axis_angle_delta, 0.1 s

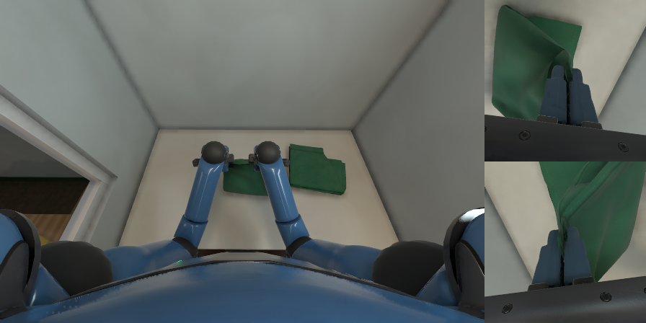R 514 -65 231, 43 6 -90, -90 3 -43, 7. L 514 73 231, 43 -6 -90, 90 3 42, 7. Base. Head 0 57. Camera 101 0 879, 54 0 -84, 0 -100 0

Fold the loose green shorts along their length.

right position: 2.1 0.0 -2.1; rotation: -0.05 -0.99 -0.14 0.1; gripper: 0.4
left position: 2.1 0.0 -2.2; gripper: 0.5
base: 0.0 0.0 0.0
head: -0.1 0.0
